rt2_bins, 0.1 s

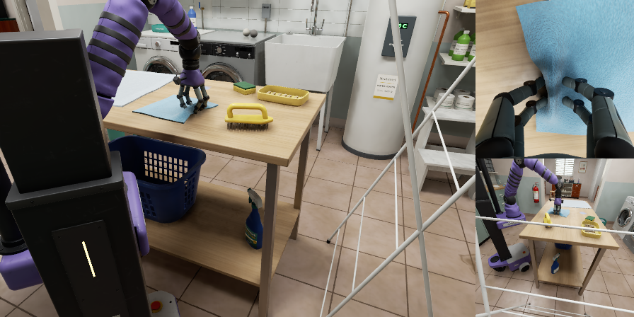R 403 -361 846, 0 0 -100, 79 61 0, 25, tips 18 -22 146, 18 19 145, -18 20 145, -18 -20 145. Camera -699 -104 1257, 81 -32 -49, -37 -93 0

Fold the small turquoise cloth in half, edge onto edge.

0 128 128 128 128 128 128 167 128 125 128 128 131 128 128 131 128 128 125 128
